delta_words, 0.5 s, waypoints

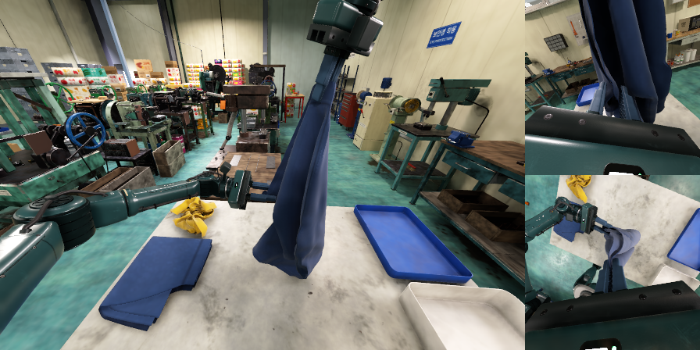R 113 34 372, -21 97 14, 85 11 51, 3. L 30 307 424, 99 5 -14, -15 46 -87, 23. Base. Head 5 30. Camera 656, 0 50 87, 100 0 0

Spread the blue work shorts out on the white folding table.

R up 1 tipaway 0 close 3 L right 0 close 23 E500500
